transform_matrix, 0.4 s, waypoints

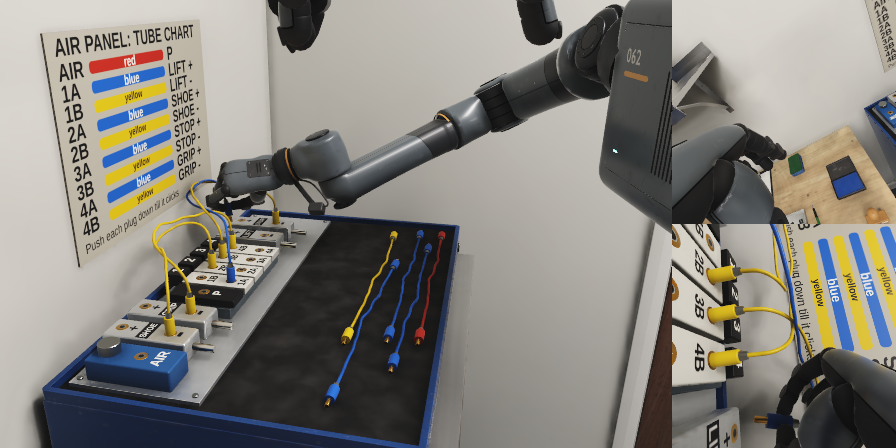R 676 -415 85, 52 -52 -68, 84 44 31, 0, tips 16 34 107, 25 55 109, 6 45 63, -14 43 57. L 421 331 441, 0 0 -100, -100 0 0, 96, tips 17 13 122, 29 -106 123, 6 -107 125, -18 -107 121. Base. Camera 460 652 453, 1 -94 -35, -100 -1 0
right matrix: -0.141 0.845 0.516 0.676 0.736 0.438 -0.516 -0.415 -0.662 0.307 -0.683 0.085; gripper: 0.000; thumb: 0.016 0.034 0.107; index: 0.025 0.055 0.109; middle: 0.006 0.045 0.063; ring: -0.014 0.043 0.057
left matrix: 0.000 -1.000 0.002 0.421 -1.000 0.000 -0.002 0.331 0.002 -0.002 -1.000 0.441; gripper: 0.096; thumb: 0.017 0.013 0.122; index: 0.029 -0.106 0.123; middle: 0.006 -0.107 0.125; ring: -0.018 -0.107 0.121
base: 0.000 0.000 0.000

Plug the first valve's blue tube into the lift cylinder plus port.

right matrix: -0.091 0.841 0.534 0.677 0.703 0.434 -0.563 -0.417 -0.705 0.324 -0.631 0.072; thumb: 0.018 0.038 0.105; index: 0.024 0.052 0.107; ring: -0.013 0.043 0.057
